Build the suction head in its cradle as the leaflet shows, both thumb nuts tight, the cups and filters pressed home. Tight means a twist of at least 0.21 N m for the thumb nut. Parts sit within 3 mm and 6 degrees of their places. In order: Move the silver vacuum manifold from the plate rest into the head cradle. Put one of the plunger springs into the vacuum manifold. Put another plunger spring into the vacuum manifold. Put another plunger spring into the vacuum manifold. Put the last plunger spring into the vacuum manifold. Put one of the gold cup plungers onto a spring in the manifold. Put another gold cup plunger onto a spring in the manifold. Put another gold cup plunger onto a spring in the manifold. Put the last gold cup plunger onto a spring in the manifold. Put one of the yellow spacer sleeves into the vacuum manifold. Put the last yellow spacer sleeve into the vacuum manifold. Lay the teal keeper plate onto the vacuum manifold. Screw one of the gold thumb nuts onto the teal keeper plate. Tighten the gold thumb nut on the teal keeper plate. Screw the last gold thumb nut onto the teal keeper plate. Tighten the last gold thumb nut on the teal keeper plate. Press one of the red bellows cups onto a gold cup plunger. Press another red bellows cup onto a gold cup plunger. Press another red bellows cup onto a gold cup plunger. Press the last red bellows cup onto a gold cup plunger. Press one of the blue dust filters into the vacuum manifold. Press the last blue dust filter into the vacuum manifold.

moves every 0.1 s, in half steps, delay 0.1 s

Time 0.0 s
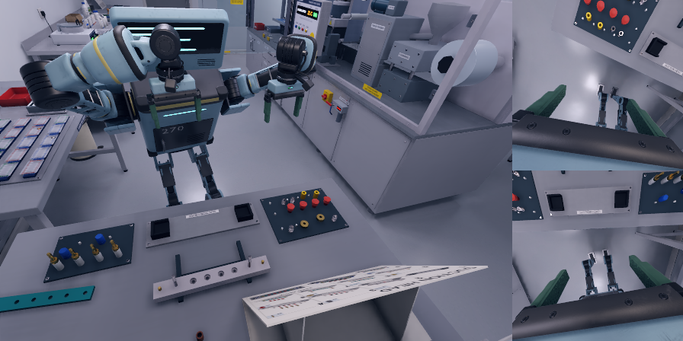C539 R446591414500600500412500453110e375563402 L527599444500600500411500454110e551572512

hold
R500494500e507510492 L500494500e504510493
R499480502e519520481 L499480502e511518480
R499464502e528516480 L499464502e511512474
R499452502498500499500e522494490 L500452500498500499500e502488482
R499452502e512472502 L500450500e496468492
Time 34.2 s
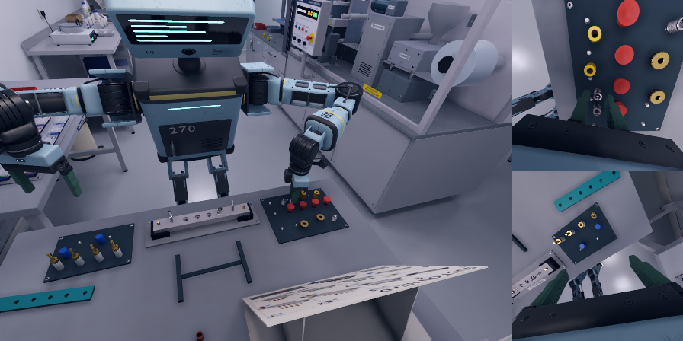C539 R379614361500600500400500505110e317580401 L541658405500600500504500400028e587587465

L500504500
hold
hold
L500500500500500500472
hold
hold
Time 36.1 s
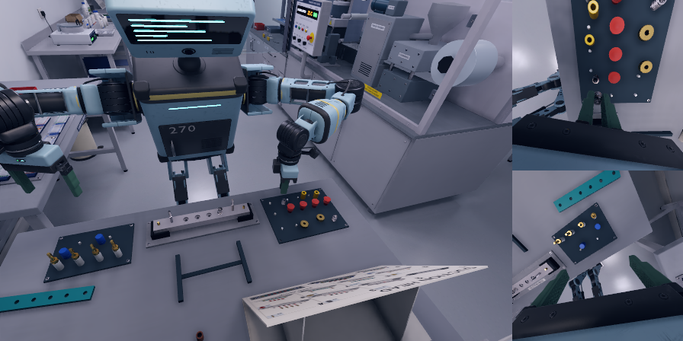C539 R379614361500600500400500505110e317580401 L527643400500600500504500400014e583579453

L409464468
L407470468
L407476468e436476426
L405482467e433474431
L405488467
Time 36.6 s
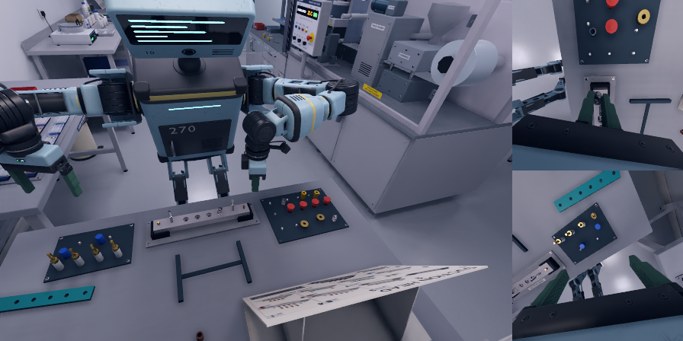C539 R379614361500600500400500505110e317580401 L503634391500600500504500400014e568572431

L405498467
L407514468
L413528469
L428548475
L449560483e448526468
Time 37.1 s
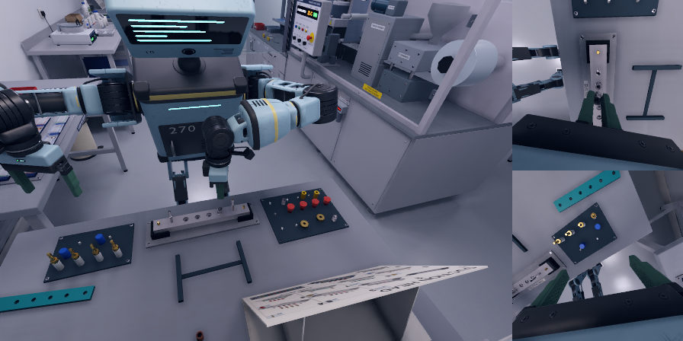C539 R379614361500600500400500505110e317580401 L477636382500600501504501400014e547572414

L473556491
L491542496
L499524498
hold
hold
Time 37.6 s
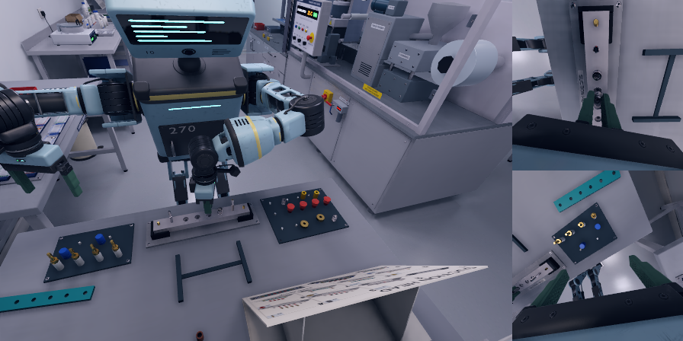C539 R379614361500600500400500505110e317580401 L469648380500600500504500400014e539578409

hold
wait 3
L502512500
L502524500
L500524500
L500518500
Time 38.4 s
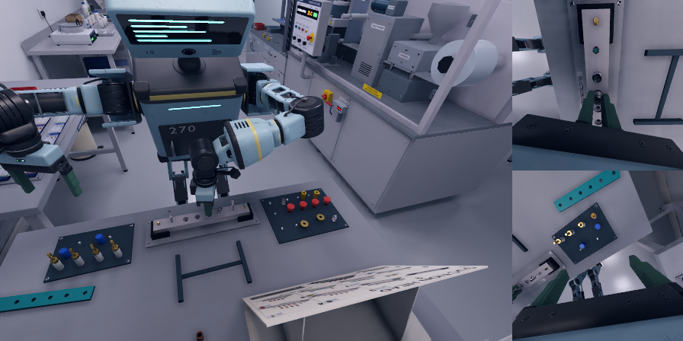C539 R379614361500600500400500505110e316580401 L470651380500600500504500400014e539579409

L500510502
hold
hold
L500502500500500500514
hold
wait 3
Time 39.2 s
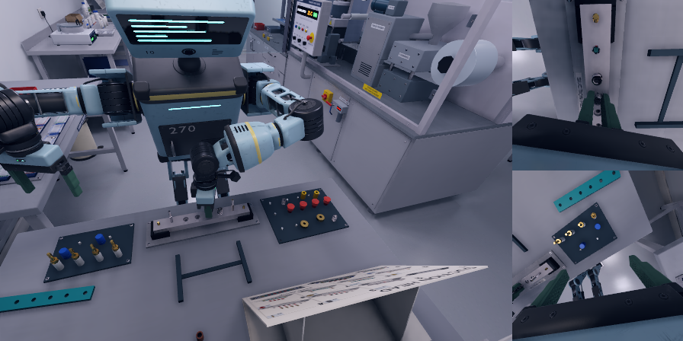C539 R379614361500600500400500505110e317580401 L469653380500600500504500400014e539581408

hold
hold
hold
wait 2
L500474500
L500446500
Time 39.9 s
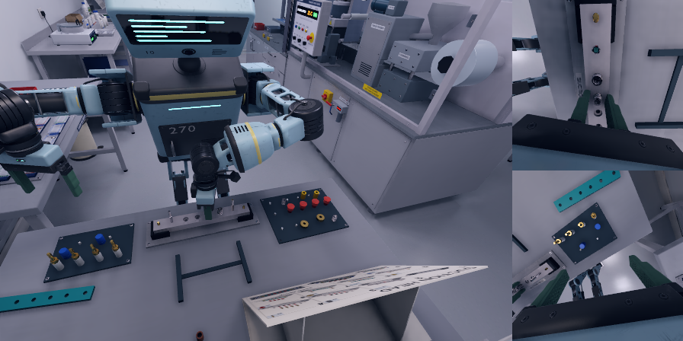C539 R379614361500600500400500505110e317580401 L469653380500600500504500400028e539581408

L500430500
L506428500
L533442500
L561462503e550478529
L588478504e566488542
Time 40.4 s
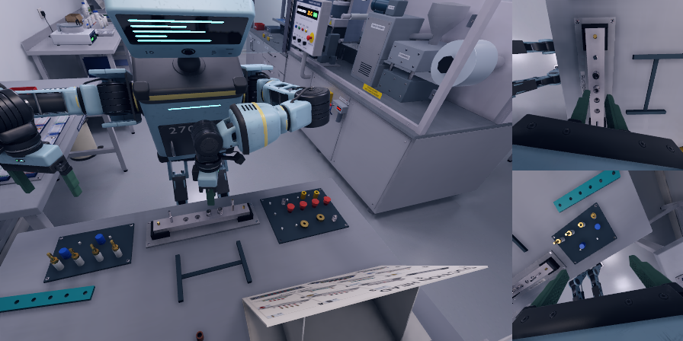C539 R378614361500600500400500505110e316580401 L474636380500600500504500400028e543573411

L604488504e579494553
L612498506
L612500506
L610506505
L610508505
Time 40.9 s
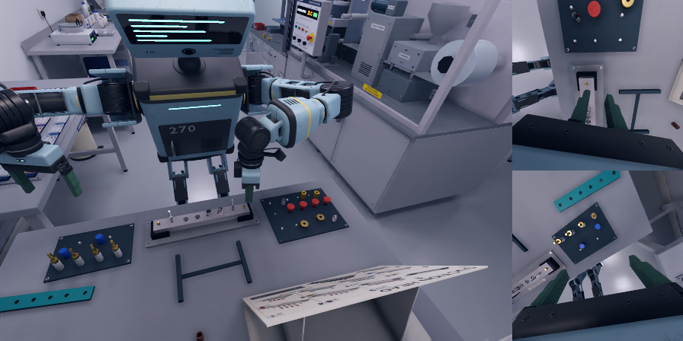C539 R379614361500600500400500505110e316580401 L503634382500600499504499400028e563572426

L610510505e554514563
L612512506e548512562
L610514505e542512562
L610516505
L611518504
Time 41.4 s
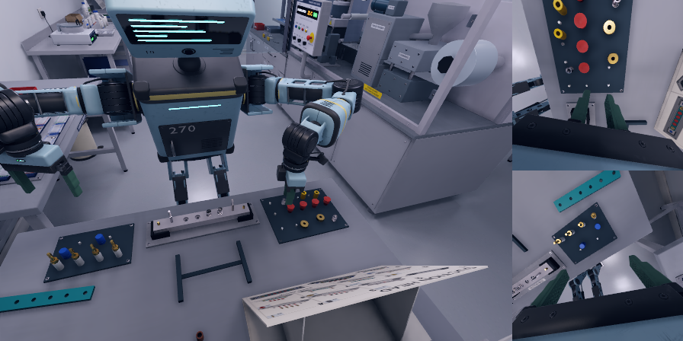C539 R379614361500600500400500505110e316580401 L534637383499600500504500400028e578576444

L608522505
L606526506
L606530504e517516539
L600536505e512512532
L588540504
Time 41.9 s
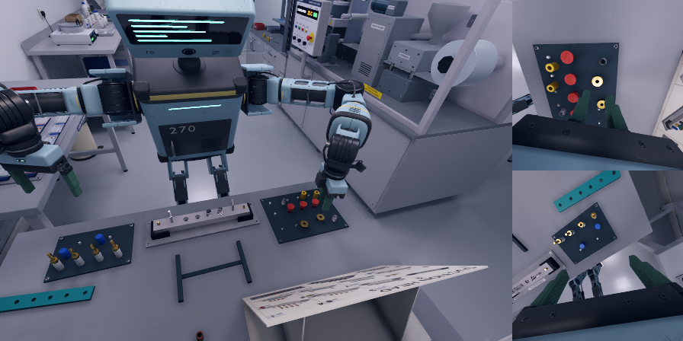C539 R379614361500600500400500505110e316580401 L564644385499600500504500400028e585582458

L561540503
L534536503
L513522499
L502506499
hold
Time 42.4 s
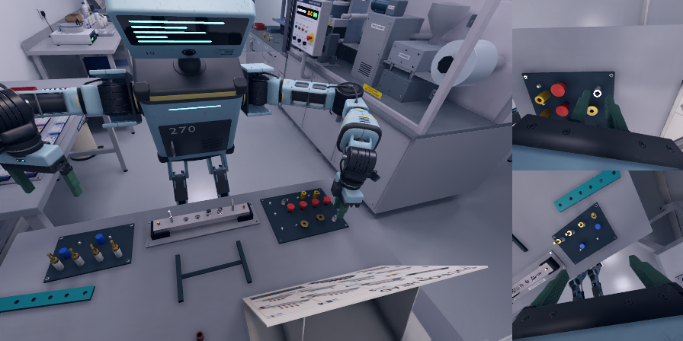C539 R379614361500600500400500505110e317581401 L575652385500600500504500400028e586586461

hold
L500500500
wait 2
L498518501
L496534501
L498538501
L500532500
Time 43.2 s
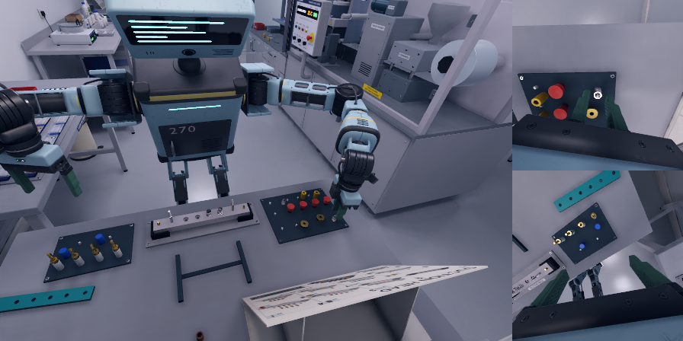C539 R379614361500600500400500505110e317581401 L575656385500600500504500400028e586587461

L500520500
hold
hold
L500500500500500500472
hold
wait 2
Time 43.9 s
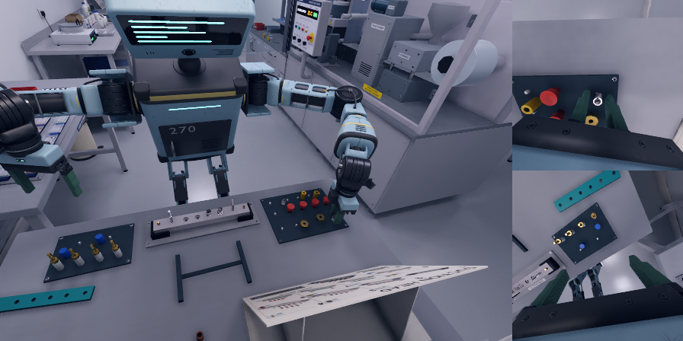C539 R379614361500600500400500505110e317581401 L575661385500600500504500400028e586589460

hold
hold
hold
hold
L498474500
L494448500
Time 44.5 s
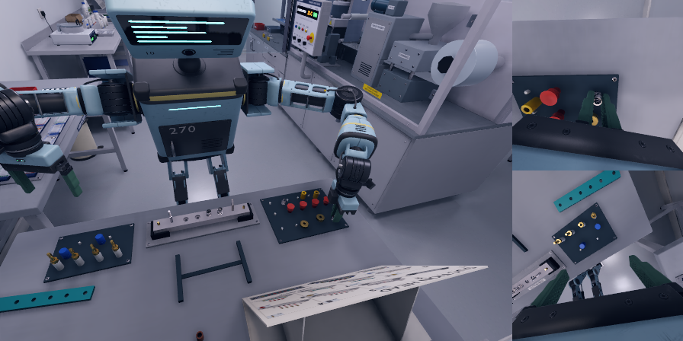C539 R379614361500600500400500505110e317581401 L575660385500600500504500400014e586589460

L468434498e498470500
L439432495
L415440493
L403454494
L397462492
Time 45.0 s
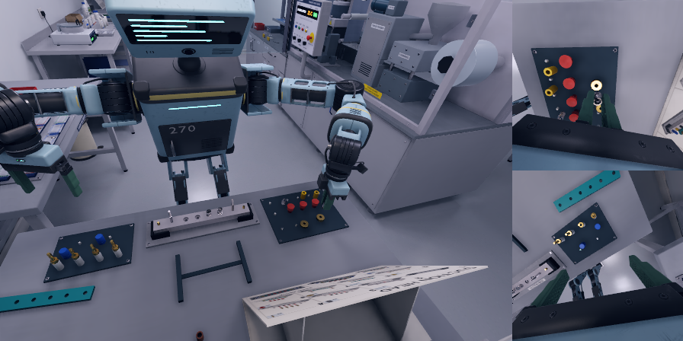C539 R379614361500600500400500505110e317580401 L560643384500600500504500400014e585582458

L394470494e479474453
L392474493
L390478493
L390482493
L391486491
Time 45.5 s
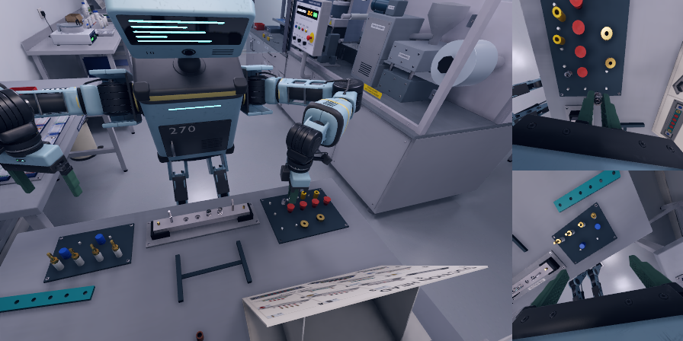C539 R379614361500600500400500505110e317581401 L531636382500600500504500400014e579576445

L390490493e450482436
L390492493e444480436
L388494492e438488435
L390500493e433490438
L390504493
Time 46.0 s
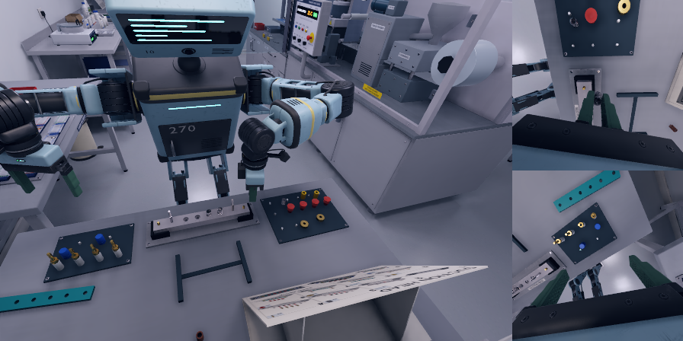C539 R379614361500600500400500505110e317580401 L500634380500600500504500400014e564572427

L390508493
L392516493
L395524492
L405538492
L419548494
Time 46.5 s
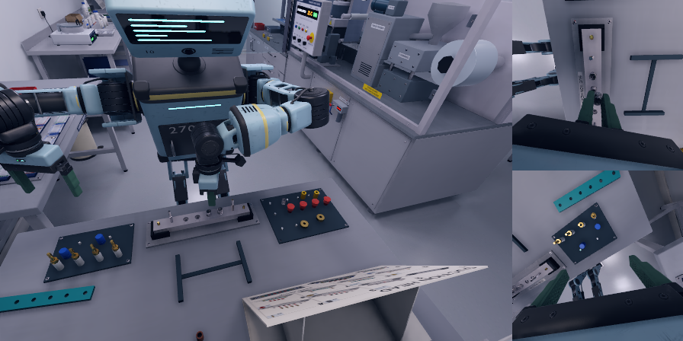C539 R379614361500600500400500505110e317580401 L470638378500600500504500400014e542573411

L449550497e454518480
L477542500e478514490
L494524500
hold
hold
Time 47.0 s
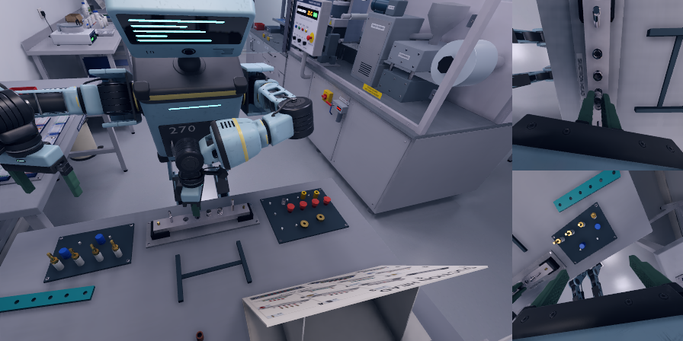C539 R379614361500600500400500505110e317580401 L461648377500600500504500400014e531578406

hold
hold
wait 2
L500512500
L498524500
L498526500
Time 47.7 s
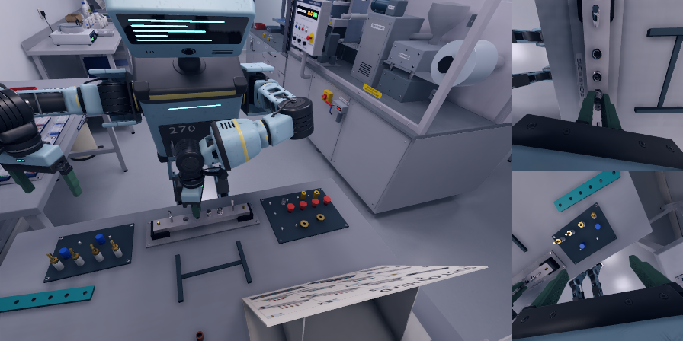C539 R379614361500600500400500505110e316580401 L461650377500600500504500400014e531579406

L500520500
hold
hold
L500502500500500500514
hold
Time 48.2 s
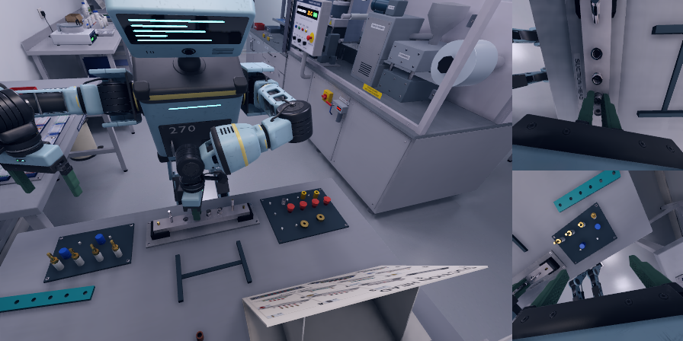C539 R379614361500600500400500505110e316580401 L461653377500600500504500400014e531581405

hold
hold
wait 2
L500474500
L500450500
L500434500
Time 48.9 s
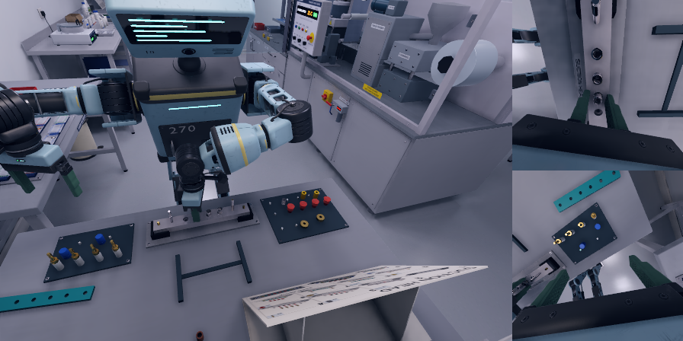C539 R379614361500600500400500505110e316580401 L460651377500600500504500400028e531580405

L504432501
L523444508500506500500
L547464516500510500500
L576480526500512500500
L595490533500514500500
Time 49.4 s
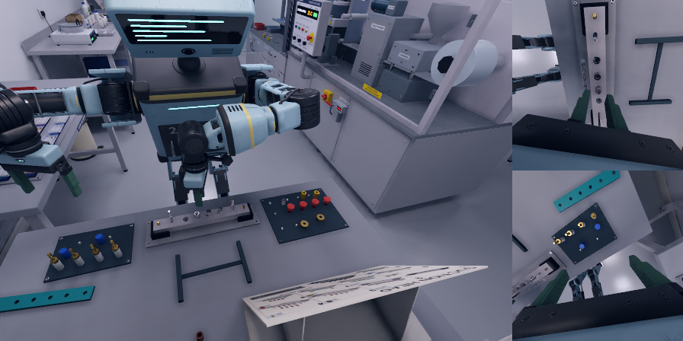C539 R378614361500600500400500505110e316580401 L466636379500600499500499400028e537572409

L602498536502516499500e590498550
L602504536502516499500e584500559
L600510536500516500500e585508565
L602512536500516500500e583514573
L602516536500516498500e576516575
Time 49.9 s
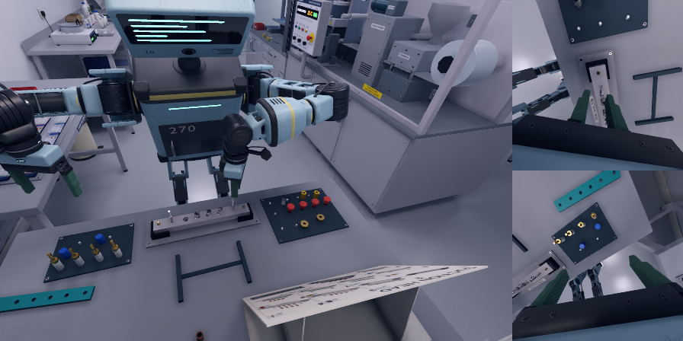C539 R379615361500600500400500505110e316580401 L493636389500600499485499401028e562573424

L600520536502516499500e568520579
L598526535502516500500e561520584
L596532535500516500500
L591540532500516500500
L577546528500514498500
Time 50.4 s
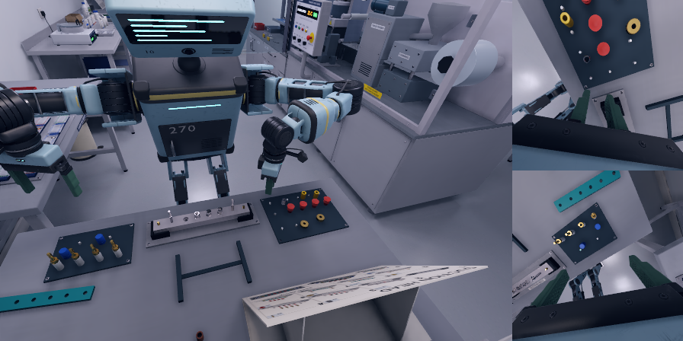C539 R379614361500600500400500505110e316580401 L521642399500600499470499405028e580578448

L551544517500512498500
L527538509500508500500
L510522502
hold
L500500500500500498500
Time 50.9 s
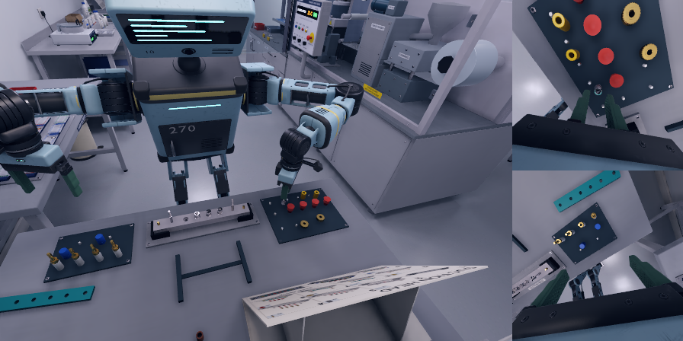C539 R379614361500600500400500505110e316580401 L533652403500600500461499408028e586585459

hold
hold
hold
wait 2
L498518500
L498536500
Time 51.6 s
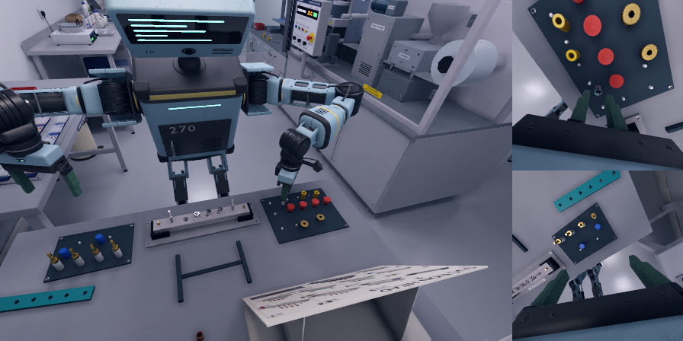C539 R379614361500600500400500505110e316580401 L533652403500600500461500408028e585585459

L500540500
L500532500
L500518500
hold
hold
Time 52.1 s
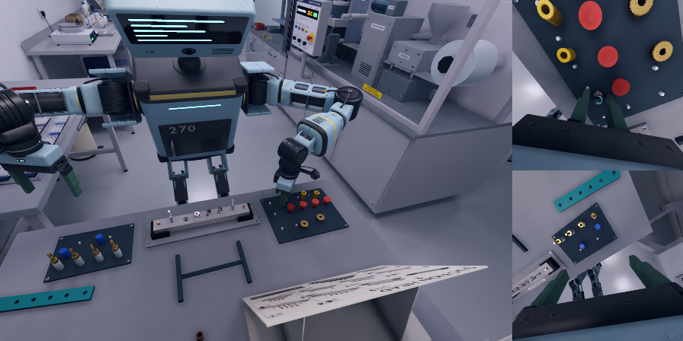C539 R379614361500600500400500505110e316580401 L533660403500600500461500408028e585588457

L500500500500500500472
hold
hold
hold
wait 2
L496476499e500486500
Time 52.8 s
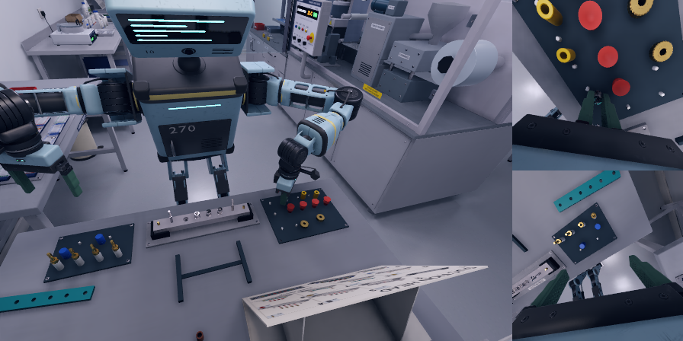C539 R379614361500600500400500505110e316580401 L533660403500600500461500408014e585588457

L489452495e496474493
L462438486500498500500e487470470
L436436477e475468444
L419440471502498500500e461464426
L411446469e454464422
